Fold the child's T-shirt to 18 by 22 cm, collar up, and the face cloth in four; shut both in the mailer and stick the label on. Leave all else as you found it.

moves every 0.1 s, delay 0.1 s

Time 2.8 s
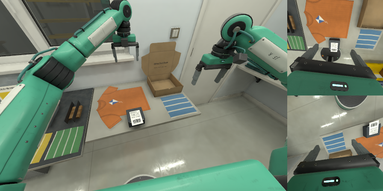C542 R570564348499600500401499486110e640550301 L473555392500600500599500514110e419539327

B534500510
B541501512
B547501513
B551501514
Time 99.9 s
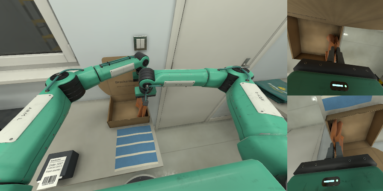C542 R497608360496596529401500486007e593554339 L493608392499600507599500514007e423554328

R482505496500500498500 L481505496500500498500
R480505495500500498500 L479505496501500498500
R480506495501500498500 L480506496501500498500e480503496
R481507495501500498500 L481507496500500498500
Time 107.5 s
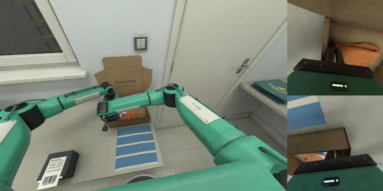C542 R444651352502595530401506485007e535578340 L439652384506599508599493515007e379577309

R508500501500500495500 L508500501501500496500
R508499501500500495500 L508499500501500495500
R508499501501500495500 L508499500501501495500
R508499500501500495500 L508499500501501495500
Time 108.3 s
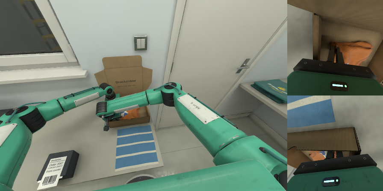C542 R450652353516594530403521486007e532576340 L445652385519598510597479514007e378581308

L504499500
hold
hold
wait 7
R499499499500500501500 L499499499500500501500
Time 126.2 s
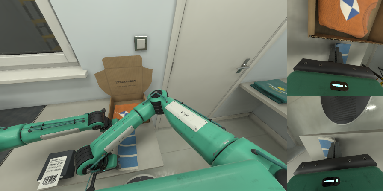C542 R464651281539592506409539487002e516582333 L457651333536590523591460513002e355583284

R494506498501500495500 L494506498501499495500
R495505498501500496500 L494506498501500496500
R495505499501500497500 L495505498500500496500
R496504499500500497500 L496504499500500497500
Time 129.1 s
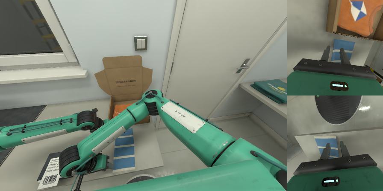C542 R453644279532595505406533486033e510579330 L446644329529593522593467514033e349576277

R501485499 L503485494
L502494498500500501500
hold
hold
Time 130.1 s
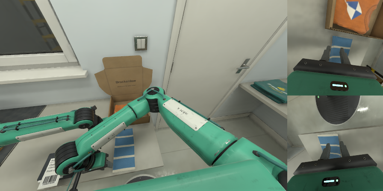C542 R453638279531595504406531486033e511576332 L447638327527594521594469514033e349573278

hold
R506499500500502502503 L501499498501503500503
R510499501500504503500 L502499496501506501500
R513498501501505504500 L503499495501507501500
R514498501501506505500 L503499494502508501500
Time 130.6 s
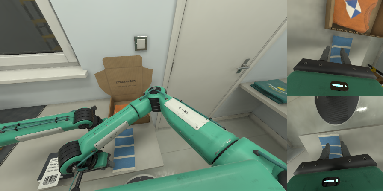C542 R455638280529596504405529489036e514576333 L447638326528594521595470510036e349573278

R515499502500507505500e522506509 L502499494502509501500
R515499502500507505500e524507509 L501500494502509501500
R515499503500507506500 L502500494502510502500
R516499503500508506500 L502500493502511502500
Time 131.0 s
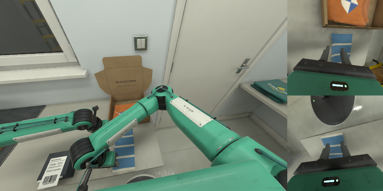C542 R461638281522598502402522499036e523578337 L448638324529594520596471496036e348572277

R516499503500508507500 L502500493502511502500
R516499504500508507500 L502499493503511502500
R516499505500509507500 L503499493503512502500
R515499505500509507500 L503500493503512501500
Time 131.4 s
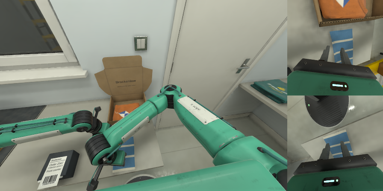C542 R467638282512599500401512510036e534579340 L448638321530594518594474479036e348572276

R513499505501509507500 L502500493503513501500e500495500
R512499505500510508500 L502501492502513502500
R511500506499512507500 L503500493503513502500
R511500507499513506500 L503501493503513502500
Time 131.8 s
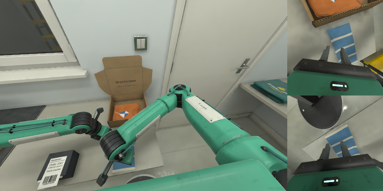C542 R473637285500600499403501524036e547581342 L449639318531594516589477461036e347570276

R510500507498515504500 L503501493503514502500
R509501508497516504500 L503500493503514502500
R509502510497517504500 L503500493503514502500
R509502512497517504500 L503501493503515502500
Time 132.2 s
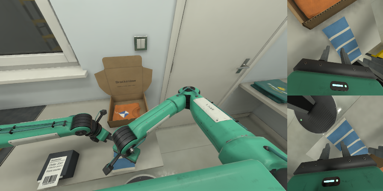C542 R477638289493600497411495545036e558584342 L449639316531594514579482442036e347570277

R509502512497517504500 L503502493503515502500
R509503512497517503500 L502502494503514502500
R507503513497517504500 L502501495503514503500
R506504513497517504500 L503501495503515503500
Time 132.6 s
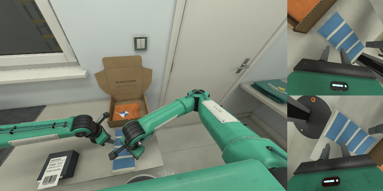C542 R480639294486599495426493567036e570587340 L450640313532594511565487425036e347570277

R506505512497517504500 L503502495503515502500e503496506
R504504512497517504500 L503502495503514502500
R503504510497516504500 L503501495503513502500
R502504509497516504500 L503502495502511502500
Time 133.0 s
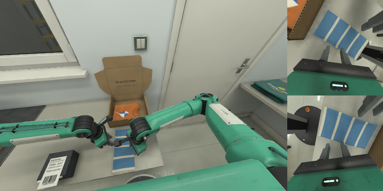C542 R482641300479598495446493584036e581591336 L451641311530595509547493412036e348568279

R502504508497515503500 L502503496501509501500
R501504507498512502500 L502503496501506501500
R500505505499508501500 L502504496501505501500
R499505504499506500500 L503505497501505501500
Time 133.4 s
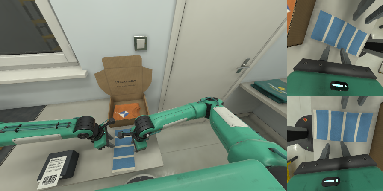C542 R483643304474596496466495594036e586595333 L452642310530595507535496406036e349568281

R499505505499505500500 L503505497501505501500
R499505505499504500500 L502505497501505501500
R499505504499504500500 L502506497501504501500
R498505503499504500500 L503506497500504501500
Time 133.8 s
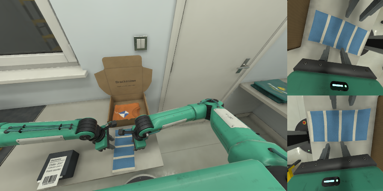C542 R482646306473596496473497596036e587597332 L452645309529596506528498404036e350569282

R498505503499504500500 L503506498500504501500
R498505502499503500500 L502505498501504500500
R497505502499503500500 L502505498501504500500
R497505501500503500500 L502505498501504501500
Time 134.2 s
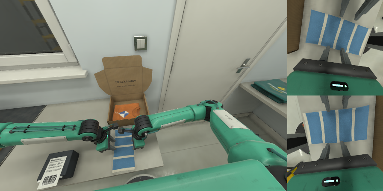C542 R481648308473596496479499598036e586598331 L453648308528596505522498402036e351571283

R497505501500503500500 L502505498501503501500
R497504501499503500500 L502505498500503501500
R497504501499503500500 L502504498500503500500
R497503500 L502503499501502500500
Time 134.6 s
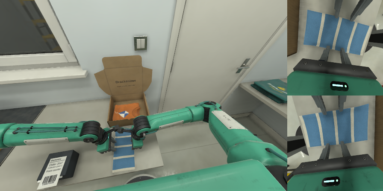C542 R479650309473596496483500599036e585600331 L454650307527596504517499401036e352572285

R499501499500501500500
R500500499 L501500499500501501500
hold
L501499500500500500500
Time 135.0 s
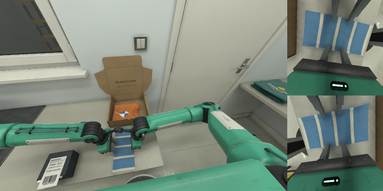C542 R479651309473596496485500599036e585601331 L454651307527596504514500401036e353573285

L501500500
R498503499 L503503499
R496507499 L505507499
R496508499500500501500 L506508500
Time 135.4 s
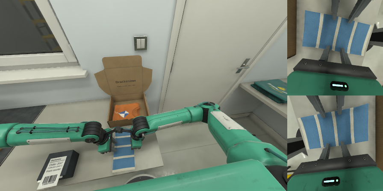C542 R478652309473596496485500599036e584601331 L455652307527596504514500401036e353573286

R497508499 L506508500e504503506
R499505500
L501501499
R500499499
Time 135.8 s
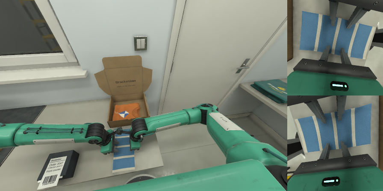C542 R476656309473596496485500599036e583603330 L457656308527596504514500401036e355575288

hold
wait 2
R501500499 L501500499
R500501499 L501501499
R500502499 L502502500
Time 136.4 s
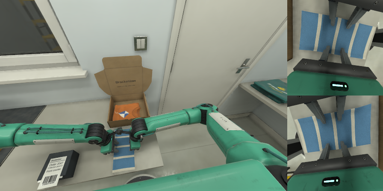C542 R476656309473596496485500599036e583603330 L456656307527596504514500401036e355575288

R500502499
R500502499 L501501499
R500502499 L501502499
L501502499
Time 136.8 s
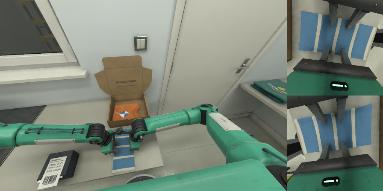C542 R476657309473596496485500599036e583604330 L457657308527596504514500401036e356576288

L501502499
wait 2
R500502499
hold
R500502499500500500490 L501502499500500499490
R500502499500500500490 L501502499500500499490
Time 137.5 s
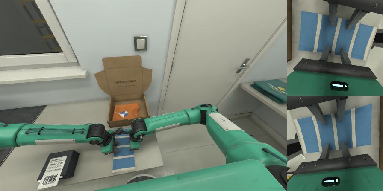C542 R476657309473596496485500599036e582604330 L457657308527596504514500401036e356576288

R500502499500500500490 L501502499500500500490
hold
R501502499500500500495 L501501499500500500495
hold
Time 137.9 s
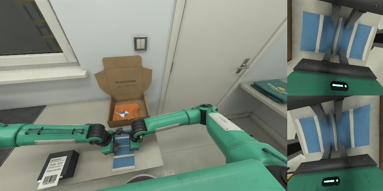C542 R476657309473596496485500599020e582604330 L457657308528596504514500401020e356576288

L501502499
hold
R501502499500500500492 L500502499500500500491
hold
L501502499500500500503
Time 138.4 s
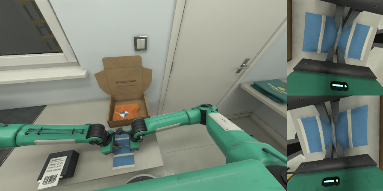C542 R476657309472596496485500599012e582604330 L457657308528596504514500401012e356576288

hold
R501502500500500500495 L500502499500500500493
hold
hold
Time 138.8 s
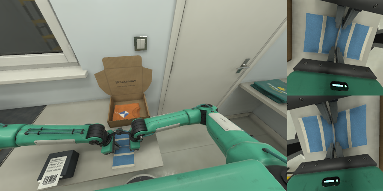C542 R476657309472596496485500599009e583604330 L457657308528596504514500401006e355576288

L501502499500500501503
L501502499500500501495
hold
hold
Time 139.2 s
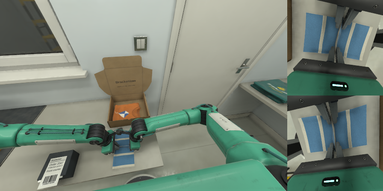C542 R476657309472596496485500599009e583604330 L457657308527596504514500401003e356576288

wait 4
L500503499
hold
L500502499
hold
R501503499
hold
R501502500
hold
L500503499
hold
L500502499
hold
R501503499
hold
L500503499
R501502500
hold
L500502499
hold
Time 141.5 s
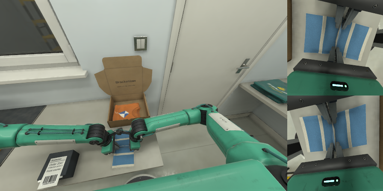C542 R476657309472596496485500599009e583604330 L457657308528596505514501401003e356576288

hold
R501503499
hold
L500503499
R501502500
hold
L500502499
hold
R501503499
hold
R501502500
L500503499
hold
hold
L500502499
R501503499
hold
hold
R501502500 L500503499
hold
hold
L500502499
R501503499
hold
hold
R501502500 L500503499
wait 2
R501499499 L500499499
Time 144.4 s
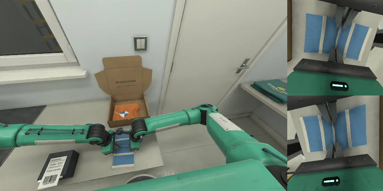C542 R476657309472596496485500599009e583604330 L457657308528596505514501401003e356576288

R501495499 L500495499
R500491500 L501492499
R500489499 L501490499
R501488499 L500488499
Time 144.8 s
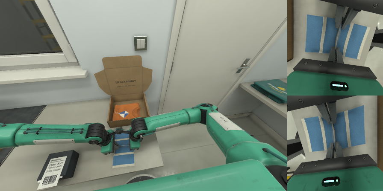C542 R476654309472596496485500599008e583603330 L457655307527596504514500401003e356576288

R501488500 L500487500
R501487500 L501487500
R501487500 L501487500499500500500
R501486500 L500486500
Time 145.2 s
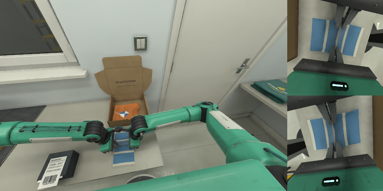C542 R476649309472596496485500599008e582601331 L457649308527596504514500401003e355573288

R500485500 L500485500
R500484500500501499500 L500484500
R501483500 L500483500
R501483500 L500483500
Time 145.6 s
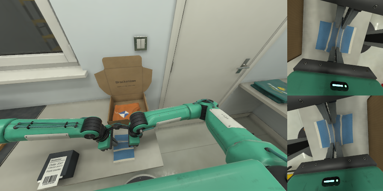C542 R476642310473596496486500599008e581598333 L457643308528596504514500401003e354570287

R500483501 L500483501
R500482501 L500482501
R501481501 L501481501e500487502
R501481501 L501480501
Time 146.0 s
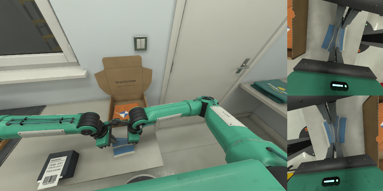C542 R476635310473596496486500599008e580594335 L457635309528596504515500401003e353566287

R501480502 L500480501
R500478503 L500479503
R500477504501500500500 L499477505
R500475508 L499474508501499501500
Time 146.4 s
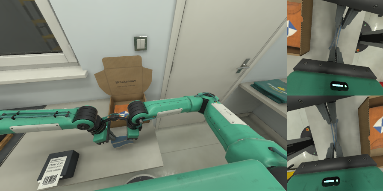C542 R476626312473596496486500599008e579590337 L457627310528596504514500401003e353560287

R499473510501500500500 L499473510
R499472513 L499473513501500501500
R498474515501500500500 L498474515501500500500e500483500
R498477517502501500500 L498477517502500500500e502485501
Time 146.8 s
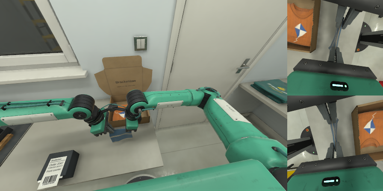C542 R475615317473596498486499599008e578583340 L456615315527596505515501401003e353554287

R498480518 L498481518
R498486518501500500500 L498486518
R498491519502500500500 L497491520502499500500
R497495521502501500500 L497495521
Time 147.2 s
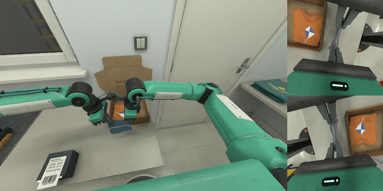C542 R474607325473596500487497599008e578577341 L455607323527596507515503401003e353549288

R497496524502501500500 L497496523502499501500
R497496526502501501500 L497496526503499501500
R497496528502501501500 L497496528
R496497529503500500500 L496497529502499501500e506497508
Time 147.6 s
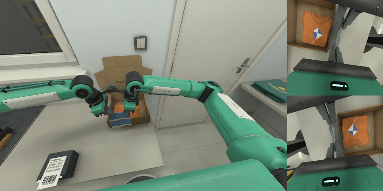C542 R472605336472596502488494599008e578575342 L453606334526596510517506402003e355548290

R496497529503500500500 L496497529503499501500
R496498529502501501500 L496497529
R496498528502501501500 L496498528502500500500
R497498527 L496499527503499500500
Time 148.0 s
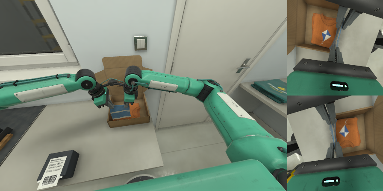C542 R470605349472596505489491599008e577574342 L451605347526596513517508402003e357548293

R497498526503500500500 L497499525503499500500
R497499524503501500500 L497499524
R497500522503501501500 L497500523502499501500e508499509
R497502521 L497502522503499501500e506499507
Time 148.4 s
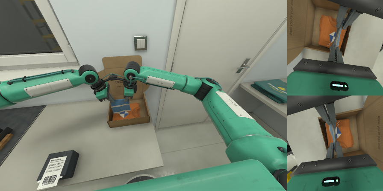C542 R469605360472596509489488599008e575572343 L450605359526595515518511402003e360549296

R498504521502501500500 L498502520
R498505520502501500500 L498504519502500500500
R497505519502500501500 L497505519502499500500
R498505518502500501500 L498506518502499501500
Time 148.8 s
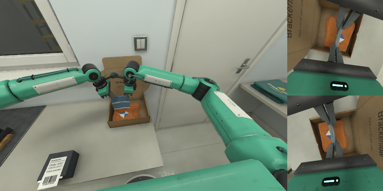C542 R467607369472595511490485598008e573572343 L448608368525595518518514403003e363550299

R498506517502501500500 L498506517502500501500
R498507516502501500500 L498507517502500500500
R498507515 L498507516502499500500
R498507514502500501500 L499507514502499500500
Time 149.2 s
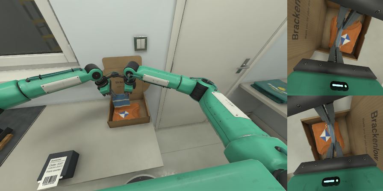C542 R466611377471595514491483598008e571573343 L447611376525595520519516403003e365553301

R499507514 L499507513502499500500
R499507513 L499507512502500501500e507501506
R499507511501501500500 L498507512502500501500
R499506510502501500500 L499506511
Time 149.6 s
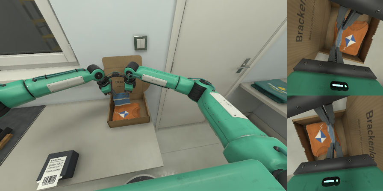C542 R465613383471594515491482598008e569574343 L446614382524594523519519404003e368553303

R499504509 L499505509501499500500
R500503505
L500500501501500500500
hold
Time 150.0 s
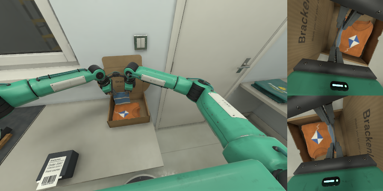C542 R465615387471594516492480598008e567574343 L446616385524594524520519404003e369554305

hold
hold
hold
hold
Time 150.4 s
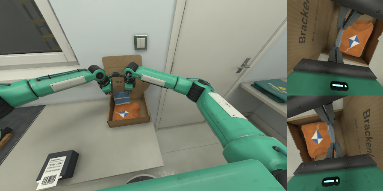C542 R465615387471594517492480598008e567575343 L446616385524594524520520404003e369554305

hold
hold
hold
hold
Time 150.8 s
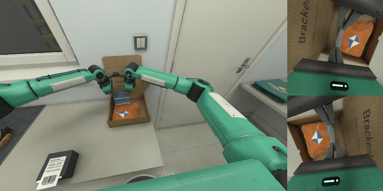C542 R465615387471594517492480598008e567575343 L446616385524594524520520404003e369554305

R501501503502500500500 L501501502501500500500
R500504506503500501500 L501503506503499500500
R500506507503501501500 L500506507504499501500
R501506507503501501500 L500507506504499501500
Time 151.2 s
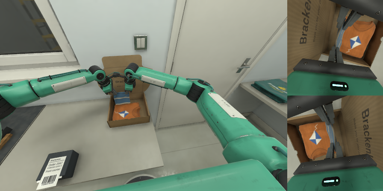C542 R464616389470594519492478597008e567575343 L446617387523593527521522405003e370555305

R501507504503500501500 L501508504504499501500
R501509501503500501500 L501509501503499500500
R501510497 L501510497
R501511494 L501511494
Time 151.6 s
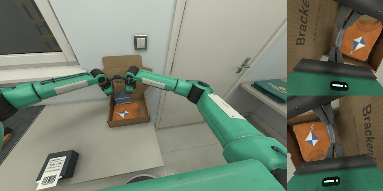C542 R465620391470592523493474596008e568577342 L446621389523592531522526406003e370557305

R502509491 L502509491
R503507488501501500500 L502506488
R503504484 L503504485501500501500
R504503482501500500500 L503503482
